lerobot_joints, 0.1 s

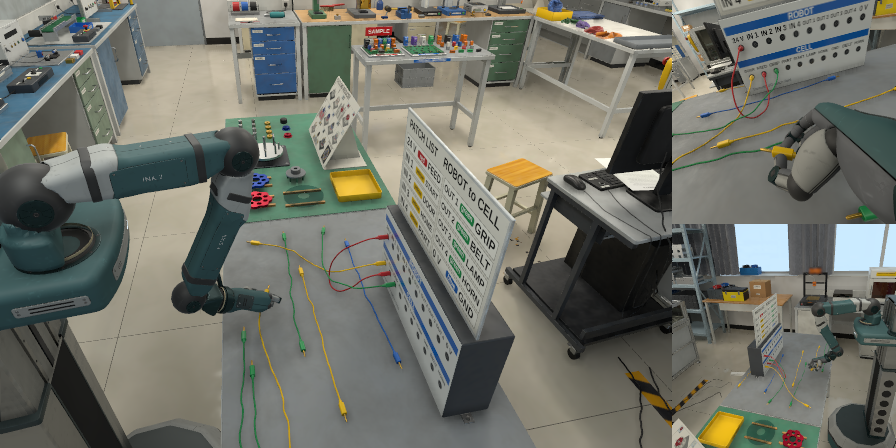R joints -14 84 127 -88 68, 428 129 54, 40 67 -62, 83 -56 -8, 2, tips 18 34 106, 18 57 108, 7 44 63. Torso joints 822. Base. Camera 354 -718 889, 24 78 -58, 96 -29 1
{"j1.pos": -13.9, "j2.pos": 83.8, "j3.pos": 127.0, "j4.pos": -87.8, "j5.pos": 68.1, "grip.pos": 2, "thumb_x.pos": 18.0, "thumb_y.pos": 33.9, "thumb_z.pos": 106.4, "index_x.pos": 18.5, "index_y.pos": 57.0, "index_z.pos": 108.0, "middle_x.pos": 6.6, "middle_y.pos": 44.5, "middle_z.pos": 62.8, "t1.pos": 822.0, "forward.pos": 0.0, "left.pos": 0.0, "turn_left.pos": 0.0}

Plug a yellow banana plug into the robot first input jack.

{"j1.pos": -14.0, "j2.pos": 83.8, "j3.pos": 127.0, "j4.pos": -87.8, "j5.pos": 68.1, "grip.pos": 0, "thumb_x.pos": 18.7, "thumb_y.pos": 44.3, "thumb_z.pos": 100.8, "index_x.pos": 20.7, "index_y.pos": 46.7, "index_z.pos": 102.5, "middle_x.pos": 6.7, "middle_y.pos": 44.6, "middle_z.pos": 62.8, "t1.pos": 822.0, "forward.pos": 0.0, "left.pos": 0.0, "turn_left.pos": 0.0}
